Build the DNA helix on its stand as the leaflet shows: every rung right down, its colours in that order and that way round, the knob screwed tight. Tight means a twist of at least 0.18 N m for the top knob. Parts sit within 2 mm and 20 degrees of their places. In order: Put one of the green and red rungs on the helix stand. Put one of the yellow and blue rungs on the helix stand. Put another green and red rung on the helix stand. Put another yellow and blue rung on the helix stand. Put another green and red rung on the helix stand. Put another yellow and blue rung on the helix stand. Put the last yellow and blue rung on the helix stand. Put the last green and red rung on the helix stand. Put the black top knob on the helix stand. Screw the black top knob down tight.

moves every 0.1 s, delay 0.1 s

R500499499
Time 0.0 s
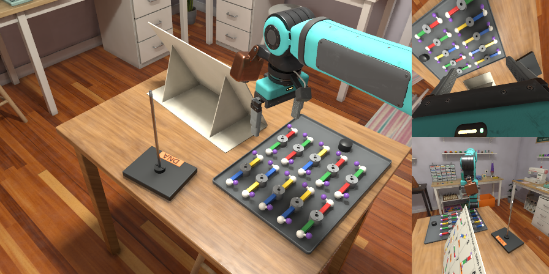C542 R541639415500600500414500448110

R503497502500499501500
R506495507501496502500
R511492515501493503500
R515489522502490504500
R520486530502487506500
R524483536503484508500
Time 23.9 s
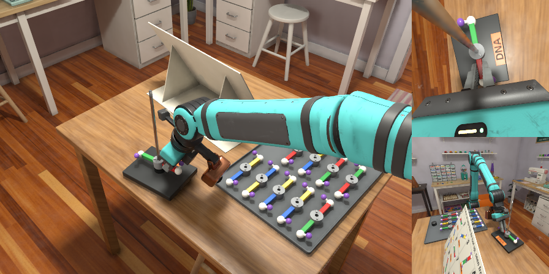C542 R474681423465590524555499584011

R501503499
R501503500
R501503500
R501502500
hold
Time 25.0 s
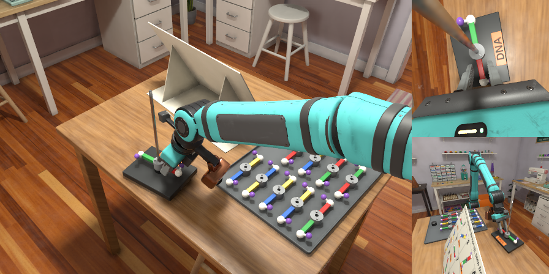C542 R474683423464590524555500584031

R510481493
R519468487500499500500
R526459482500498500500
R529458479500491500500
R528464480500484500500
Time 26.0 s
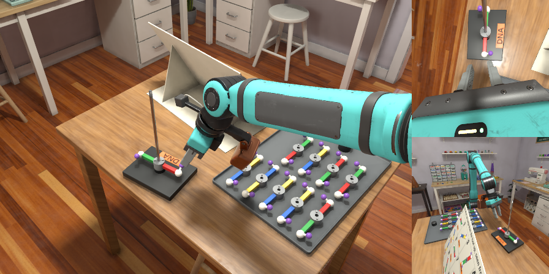C542 R488663412459590513528499596031

R513489490500476499500
R511491491500476500500
R511491491500476500500
R511493492500476500500
R511493492500476499500
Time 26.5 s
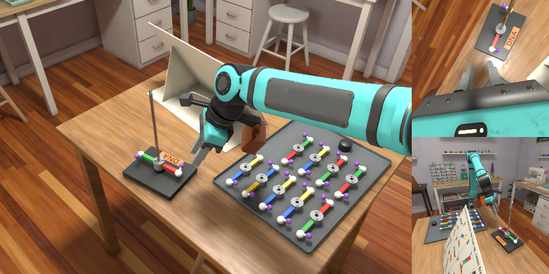C542 R493659408458591497492500600031

R512493493500477499500
R511493493500477500500
R511494493500476500500
R510495493500476500500
R510496494500476499500
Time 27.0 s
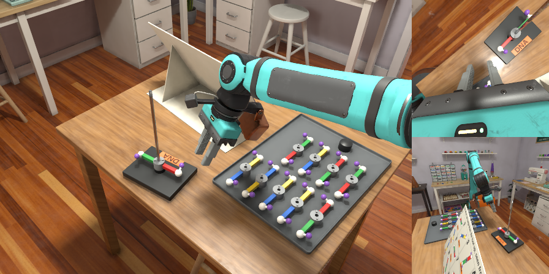C542 R497656405462591483458499591031

R510496494500477499500
R509496495500480500500
R507497496500485500500
R505498498500491500500
hold
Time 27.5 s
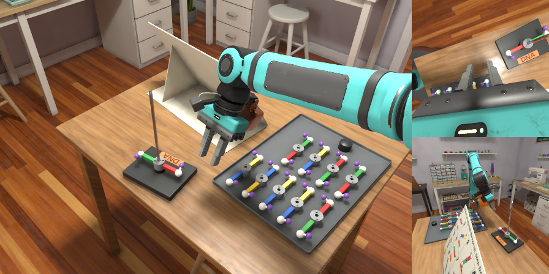C542 R501655403470591472432499573031

hold
hold
R502498499500496500500
R504498498500491500500
R507498497500485500500
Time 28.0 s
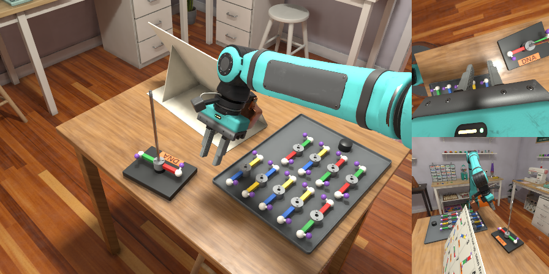C542 R502655402472591471427500569031

R509497496500480500500
R510497496500477500500
R511497496500476500500
R511498496500475500500
R511497496500475500500
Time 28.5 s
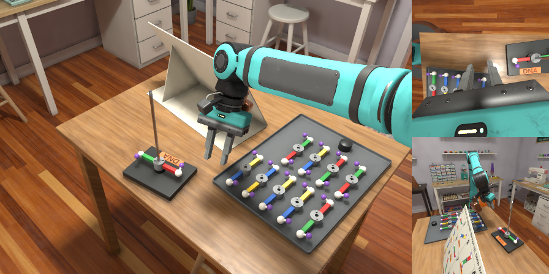C542 R505654401482591463410500544031

R510498497501475499500
R510498498500476499500
R510499498500476499500
R511499499500476500500
R510498498500475500500
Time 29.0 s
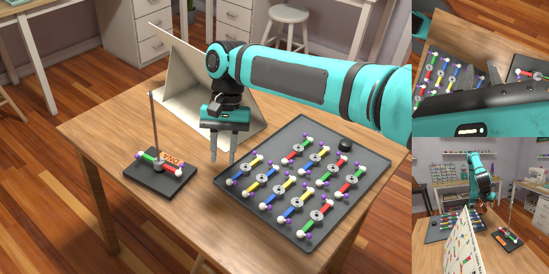C542 R510654400497591460400500509031

R510498499501475500500
R510499499500476500500
R510500500500476500500
R510500500500476500500
R510500501501475500500
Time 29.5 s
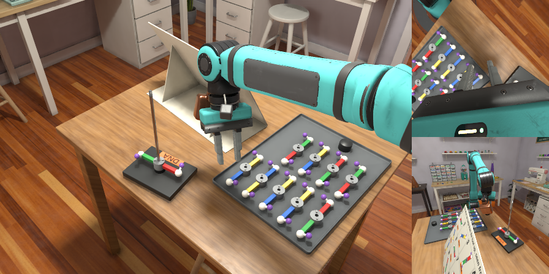C542 R514654400511592461404500472031

R510500500501475500500
R510501501500476500500
R510501501500476500500
R510502502500476500500
R510501501500476500500
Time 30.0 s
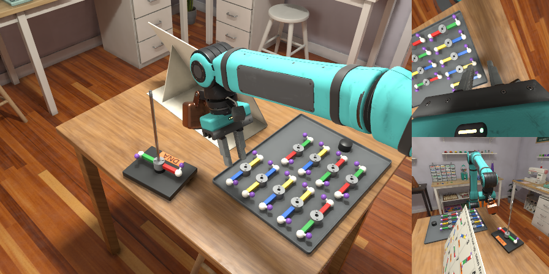C542 R518655401524592468420500440031

R509501502501476500500
R509502502501476500500
R509502503501475500500
R508503503500475500500
R508503503500475500500
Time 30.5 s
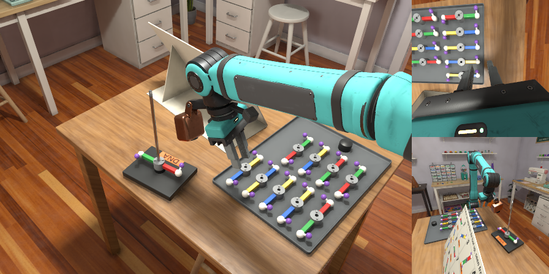C542 R522656402533592480447500415031

R508504503500476500500
R508504503500476501500
R508504504500476501500
R507505504500476501500
R507505504501476500500
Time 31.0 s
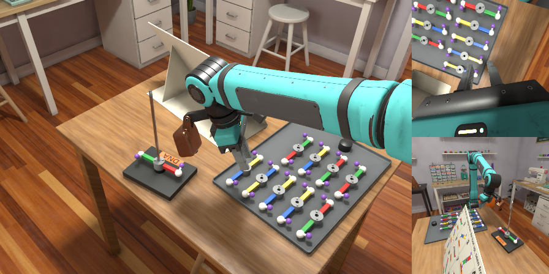C542 R525658404538592492481500402031

R507506504501476500500
R507507504500475500500
R507507504500475500500
R507508504500475500500
R507509505500476501500
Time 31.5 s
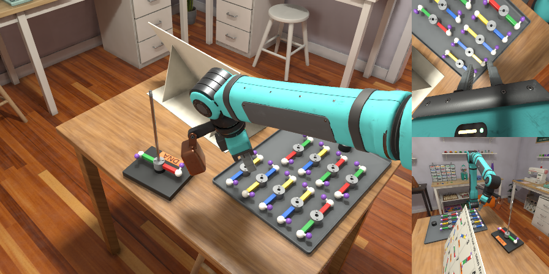C542 R528662406538592507518500402031

R507511505500476501500
R506512506500476501500
R506515506500476500500
R506518507500476500500
R506528507500477500500
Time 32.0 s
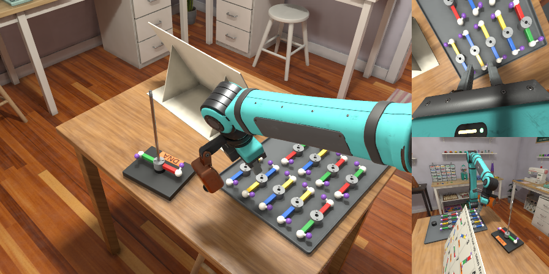C542 R530667408533592519552500414031

R506535507500479501500
R505536505500486501500
R504530503
R503520501
R502512500
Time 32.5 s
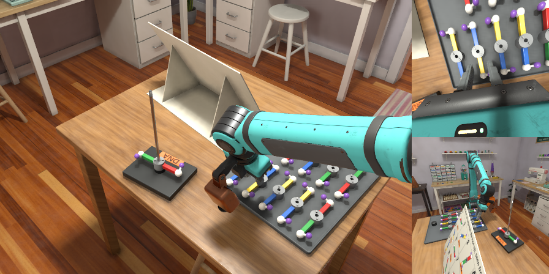C542 R532681411527593526570500428031

R501506499
hold
hold
hold
R500502500
R500507500
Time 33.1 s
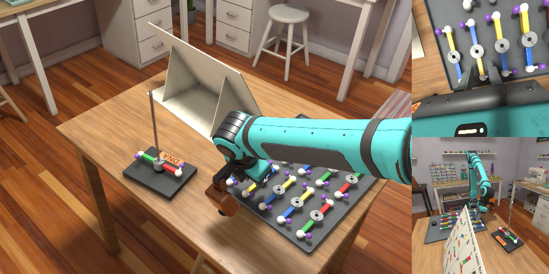C542 R532684411527593526570500428031

R500513500
R500516500
R500515499
R500513499
hold
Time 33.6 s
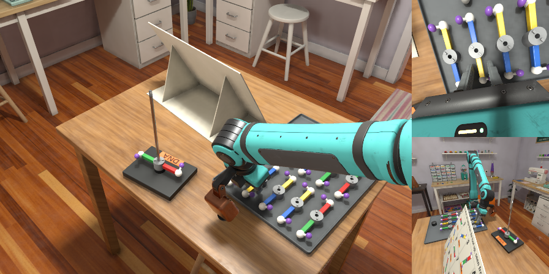C542 R532689411527593526570500428031

hold
hold
R501499500500500500469
hold
hold
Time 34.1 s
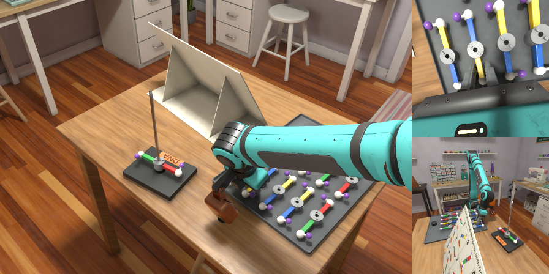C542 R532691411527593526570500428012

hold
R500499499
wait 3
R501494500
R501487500
R500478499
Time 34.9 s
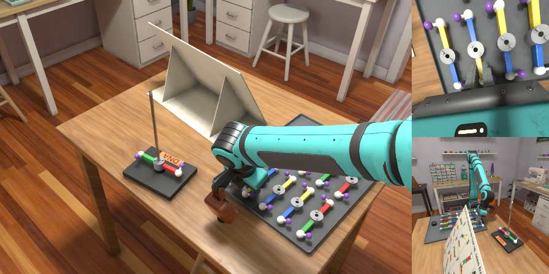C542 R532691411527593526570500428011

R499471498
R496463498
R494455498
R489448497
R485442497500501500500
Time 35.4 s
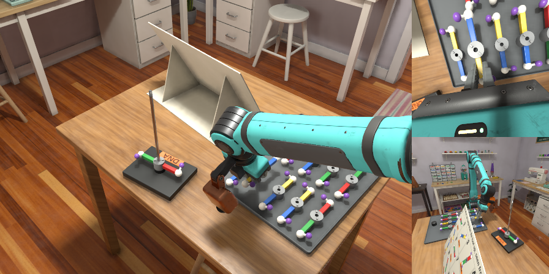C542 R531678411527593526570500428011

R479440496500503500500
R475440497500504500500
R470442498501506500500
R466445499501508500500
R462448500500510500500
